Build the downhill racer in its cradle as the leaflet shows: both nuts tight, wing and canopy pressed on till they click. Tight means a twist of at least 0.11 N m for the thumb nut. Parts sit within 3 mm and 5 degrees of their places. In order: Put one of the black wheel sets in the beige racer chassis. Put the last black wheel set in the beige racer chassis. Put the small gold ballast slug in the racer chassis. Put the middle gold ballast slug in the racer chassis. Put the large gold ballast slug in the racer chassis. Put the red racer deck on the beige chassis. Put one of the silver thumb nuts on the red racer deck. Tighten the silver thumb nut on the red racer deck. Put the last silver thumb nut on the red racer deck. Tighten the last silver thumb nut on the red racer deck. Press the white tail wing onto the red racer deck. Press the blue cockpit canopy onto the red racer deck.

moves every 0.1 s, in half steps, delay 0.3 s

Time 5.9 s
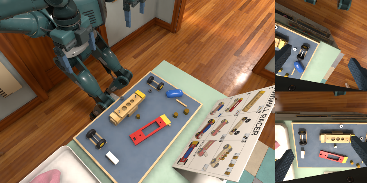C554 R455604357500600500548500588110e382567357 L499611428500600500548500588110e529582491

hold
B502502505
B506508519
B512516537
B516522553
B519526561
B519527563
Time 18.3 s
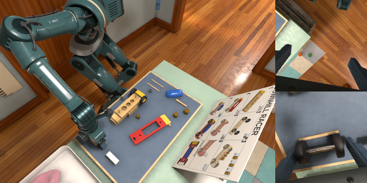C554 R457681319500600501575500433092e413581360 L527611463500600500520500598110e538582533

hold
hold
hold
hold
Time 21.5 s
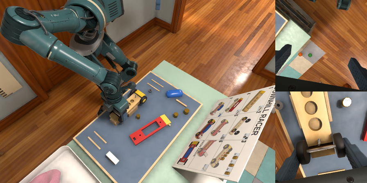C554 R478674345500600500575500433077e419575360 L527611463500600500520500598110e538582533

R500508500
hold
hold
R500502500500500500514
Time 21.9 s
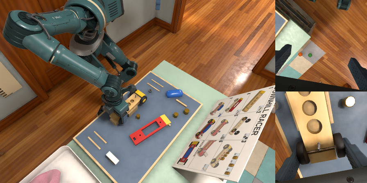C554 R478677345500600500575500433077e420577359 L527611463500600500520500598110e538582533

R500500500500500500510
hold
hold
R500498500
R499480502
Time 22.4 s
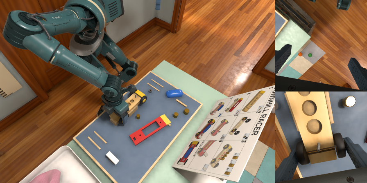C554 R478678345500600500575500433087e420577359 L527611463500600500520500598110e538582533

R499458502
R508442502
R520438501500500500460
R545452504500500500460
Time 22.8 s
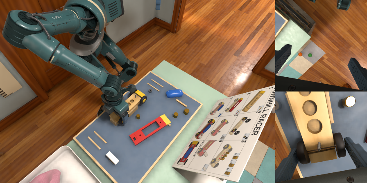C554 R478675345500600500575500433087e419574361 L527611463500600500520500598110e538582533

R566474508500500500460
R578496509502500501460
R579512507500500500465
R563532505
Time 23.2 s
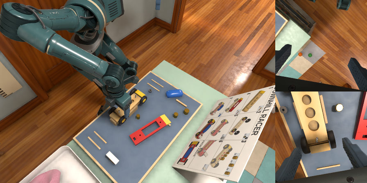C554 R485663346500600500575500433071e421575360 L527611463500600500520500598110e538582533

R543550503
R521554499
R509550498
R502530499
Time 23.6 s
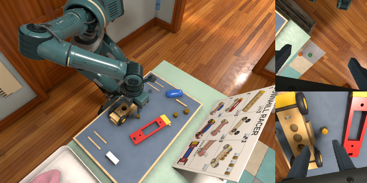C554 R499668347500600500575500433035e430588352 L527611463500600500520500598110e538582533

R500512500
hold
hold
R500510500
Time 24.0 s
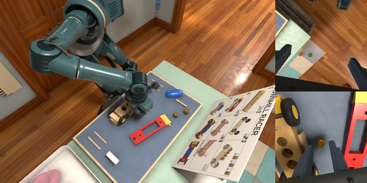C554 R501676347500600500575500433031e431594351 L527611463500600500520500598110e538582533

R500522500
R499526502
R499522502
R500514500
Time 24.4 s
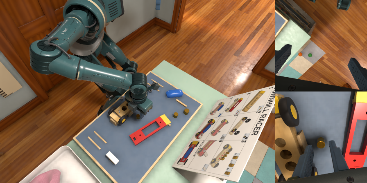C554 R501678347500600500575500434031e432595350 L527611463500600500520500598110e538582533

R500506500
hold
R500500500500500500481
hold
